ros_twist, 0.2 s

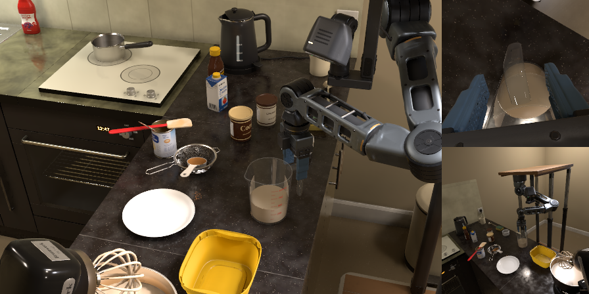R 519 184 992, -1 -1 -100, -61 79 0, 66. Camera 326 1401 1921, 26 -78 -57, -96 -29 -3

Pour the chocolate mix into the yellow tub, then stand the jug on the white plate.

twist: {linear: {x: 0.020, y: 0.017, z: -0.115}, angular: {x: 0.32, y: -0.43, z: 0.07}}
gripper: {position: 0.066}
